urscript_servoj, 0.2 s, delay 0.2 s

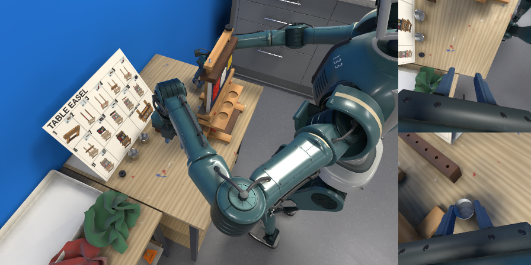R joints 61 10 -72 43 87 -50 -46, 627 -21 43, 23 52 -82, 92 -40 0, 37. L joints 120 78 -117 110 96 -90 -45, 395 394 259, 0 0 -100, -97 -25 0, 40. Torso joints 419. Base. Camera 89 699 921, 34 -46 -82, -80 -60 1
servoj([1.0645, 0.1811, -1.2629, 0.7507, 1.5213, -0.8765, -0.8109]) # right
rq_move(170) # right
servoj([2.0889, 1.3610, -2.0480, 1.9161, 1.6782, -1.5621, -0.7891]) # left
rq_move(162) # left
set_torso([0.419])
set_base([0.000, 0.000, 0.0000])

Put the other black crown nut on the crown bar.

servoj([1.1325, 0.4009, -1.2974, 1.0424, 1.5343, -0.9363, -0.6561]) # right
rq_move(184) # right
servoj([2.0899, 1.3610, -2.0473, 1.9161, 1.6787, -1.5636, -0.7890]) # left
